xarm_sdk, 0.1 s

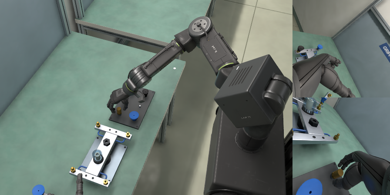R 505 -283 870, 0 0 -100, 92 39 0, 33, tips 12 16 105, 20 62 105, 5 62 105, -8 34 56, -18 33 50. L 501 179 1135, 63 -77 -6, -69 -60 41, 81, tips 13 10 103, 18 -89 104, 3 -89 105, -11 -90 102, -24 -88 86. Base. Camera 219 430 1942, 14 -59 -79, -97 -24 1
right.set_servo_cartesian([505.5, -283.3, 869.7, -180.0, -0.2, 113.1])
right.set_gripper_position(348)
right.move_thumb(12.4, 16.5, 104.7)
right.move_index(20.1, 62.3, 105.5)
right.move_middle(5.4, 62.0, 105.1)
right.move_ring(-8.3, 33.9, 55.6)
right.move_little(-18.1, 32.8, 50.1)
left.set_servo_cartesian([501.0, 178.7, 1135.3, 98.1, -65.6, 31.9])
left.set_gripper_position(850)
left.move_thumb(12.7, 10.3, 103.3)
left.move_index(17.7, -89.0, 104.3)
left.move_middle(3.4, -89.5, 105.3)
left.move_ring(-10.6, -90.1, 102.1)
left.move_little(-23.6, -87.9, 85.7)
base.move(0.0, 0.0, 0.0)

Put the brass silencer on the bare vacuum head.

right.set_gripper_position(235)
right.move_thumb(12.4, 22.5, 104.7)
right.move_index(20.1, 56.3, 105.5)
right.move_middle(5.4, 56.9, 105.1)
right.move_ring(-8.1, 33.9, 55.8)
right.move_little(-17.6, 32.9, 50.3)
left.set_servo_cartesian([500.9, 178.6, 1135.4, 98.0, -65.7, 32.0])
base.move(-0.1, -0.1, 0.0)
